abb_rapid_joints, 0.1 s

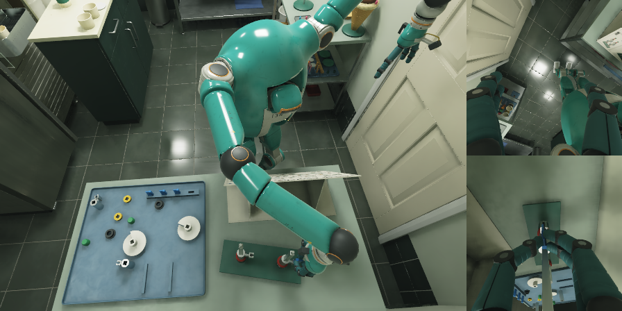R joints 93 46 -80 46 93 -94 63, 598 -311 149, -9 -13 -99, 73 -69 2, 0, tips 0 -9 145, 12 6 146, -12 10 146. L joints 9 132 20 115 -44 88 -56, 300 321 360, 0 0 -100, 0 -100 0, 126, tips 0 75 145, 12 -74 147, -12 -74 147. Torso joints 484. Base. Camera 584 -516 939, -44 26 -86, 55 83 -3
T_ROB_R: MoveAbsJ [93.0,45.5,-80.4,46.1,92.7,-94.5,62.8], vmax, fine, tool0;
T_ROB_R: g_MoveTo 0.0;
T_ROB_R: Set_thumb [0.0,-8.8,144.9];
T_ROB_R: Set_index [11.5,6.3,146.3];
T_ROB_R: Set_middle [-11.5,9.6,145.9];
T_ROB_L: MoveAbsJ [9.3,132.3,20.5,115.2,-43.5,87.9,-55.5], vmax, fine, tool0;
T_ROB_L: g_MoveTo 126.1;
T_ROB_L: Set_thumb [0.0,75.1,145.5];
T_ROB_L: Set_index [11.5,-74.1,146.5];
T_ROB_L: Set_middle [-11.5,-74.1,146.5];
Set_torso [483.7];
Set_base [0.0,0.0,0.0];

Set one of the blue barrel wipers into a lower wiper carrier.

T_ROB_R: MoveAbsJ [92.7,45.8,-80.6,46.9,92.1,-93.8,63.4], vmax, fine, tool0;
T_ROB_R: Set_thumb [0.0,2.0,139.9];
T_ROB_R: Set_index [11.5,-2.6,142.4];
T_ROB_R: Set_middle [-11.5,2.0,142.4];
T_ROB_L: MoveAbsJ [9.2,132.4,20.5,115.1,-43.5,87.8,-55.5], vmax, fine, tool0;
Set_base [-0.1,-0.1,0.0];
